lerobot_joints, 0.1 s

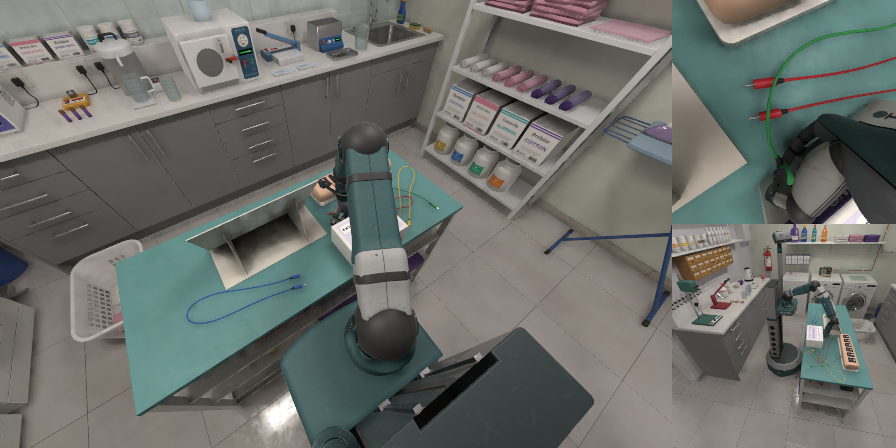R joints 24 55 90 55 48, 482 -153 31, -40 67 -62, 3 -67 -74, 0, tips 20 35 106, 19 56 107, 7 45 63. Torso joints 668. Base. Head -31 53. Camera 4 135 812, 52 -31 -80, -51 -86 0
{"j1.pos": 24.5, "j2.pos": 54.8, "j3.pos": 89.7, "j4.pos": 54.7, "j5.pos": 47.9, "grip.pos": 0, "thumb_x.pos": 19.6, "thumb_y.pos": 35.2, "thumb_z.pos": 105.5, "index_x.pos": 19.2, "index_y.pos": 56.1, "index_z.pos": 107.2, "middle_x.pos": 6.6, "middle_y.pos": 44.6, "middle_z.pos": 62.7, "t1.pos": 668.3, "forward.pos": 0.0, "left.pos": 0.0, "turn_left.pos": 0.0, "pan.pos": -30.8, "tilt.pos": 53.0}

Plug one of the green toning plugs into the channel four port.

{"j1.pos": 24.4, "j2.pos": 55.2, "j3.pos": 89.0, "j4.pos": 55.2, "j5.pos": 48.0, "grip.pos": 0, "thumb_x.pos": 19.6, "thumb_y.pos": 35.2, "thumb_z.pos": 104.5, "index_x.pos": 19.2, "index_y.pos": 55.1, "index_z.pos": 107.2, "middle_x.pos": 6.6, "middle_y.pos": 44.7, "middle_z.pos": 62.7, "t1.pos": 668.4, "forward.pos": 0.2, "left.pos": 0.0, "turn_left.pos": 0.0, "pan.pos": -30.8, "tilt.pos": 53.0}
